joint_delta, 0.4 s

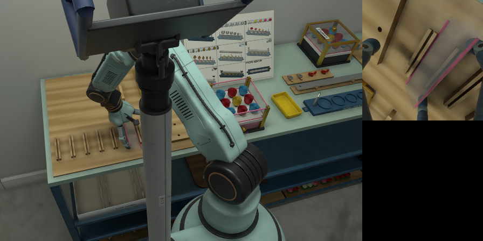R joints -30 41 103 -33 46 -32, 410 161 45, 0 -38 -92, 2 92 -38, 132, tips 0 -74 146, 64 37 146, -64 37 147. Torso joints 272. Base. Camera -389 317 1030, 60 -26 -75, -32 -94 7

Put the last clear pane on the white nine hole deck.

R505493507499499495493t500504500i495498501m504498501 B500500500
